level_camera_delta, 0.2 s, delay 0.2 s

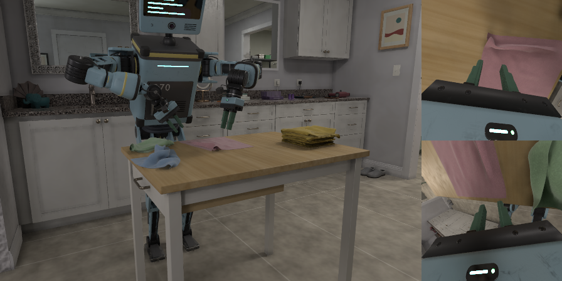R -158 187 1355, 51 82 27, -72 58 -38, 26. L 64 159 1186, -25 96 -14, -47 1 88, 39. Base. Camera 1017, 0 18 98, 100 1 0

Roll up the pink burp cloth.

R500500500 L527493520492501517500 B500500500
